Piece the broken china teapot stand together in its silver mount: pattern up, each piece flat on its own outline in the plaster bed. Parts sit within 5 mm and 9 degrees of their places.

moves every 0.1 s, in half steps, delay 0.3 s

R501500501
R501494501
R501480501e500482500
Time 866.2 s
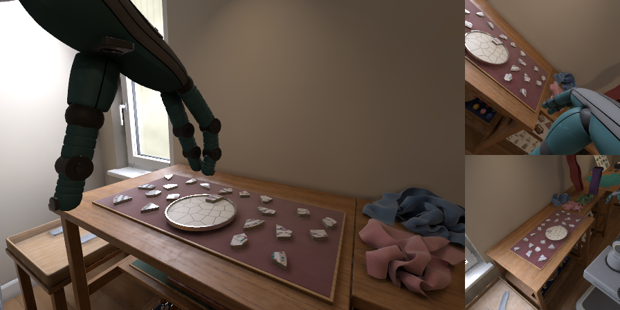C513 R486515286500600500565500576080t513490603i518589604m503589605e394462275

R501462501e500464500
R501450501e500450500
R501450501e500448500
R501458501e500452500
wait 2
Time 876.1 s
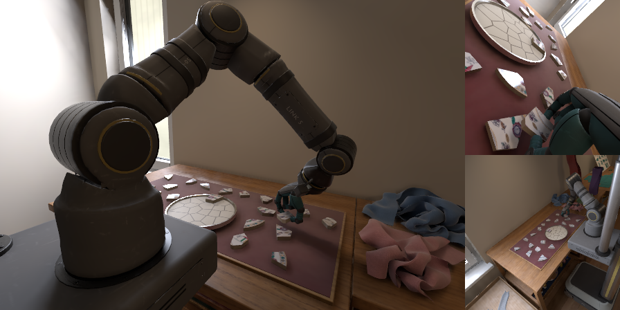C513 R534571374500600500450500586013t514521590i514558591m505538553e494472355

R370498545500426503500
R381498542500432503500
R397498534500440503500
R422502525500454503500
R445506519500468503500
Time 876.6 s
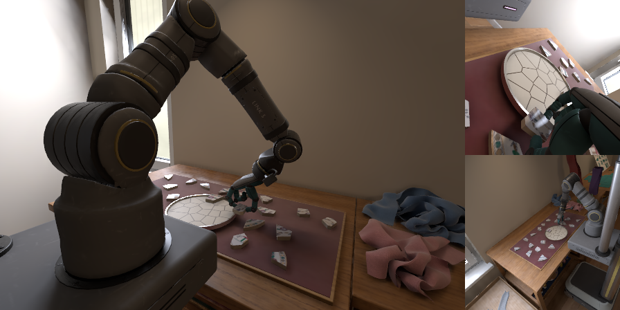C513 R505571384499600500411499545013t514521591i514558591m505538553e481467359

R471506511
R488504504
hold
hold
hold
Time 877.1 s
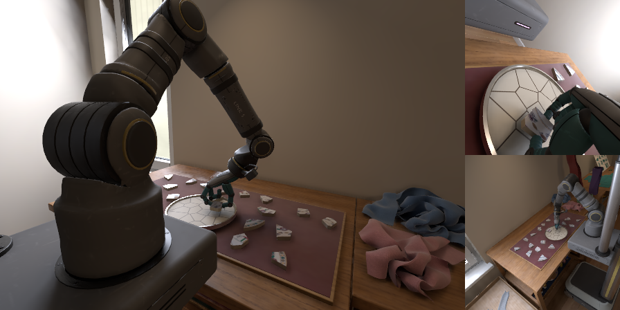C513 R491572389498600499402498519013t514521591i514558591m505538553e475467361

R497502502492498503500
R492504503487496502500
R492510503487498502500
R497516502
R500518500498500501500
R502514499
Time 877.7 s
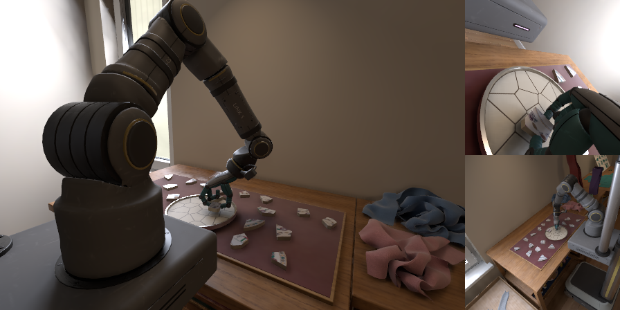C513 R490573389497600494402498517013t514521591i514558591m505538553e475468363

R502510499
Rt501505498i501495498
Rt500502500i500498500
R501498502t500499500i500501500
Rt500498500
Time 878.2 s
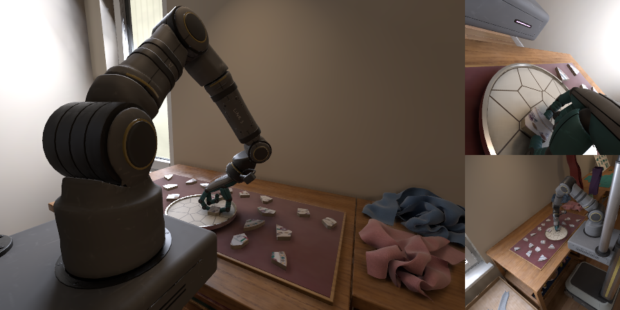C513 R490576389496600492402498517013t514521591i514558591m505538553e475470365

Rt500498500i500502500
Rt500497500i500502500
Rt499496500i499504500
Rm500499502
R500496500t500498500m500499506
R502474499m500498506e487488492
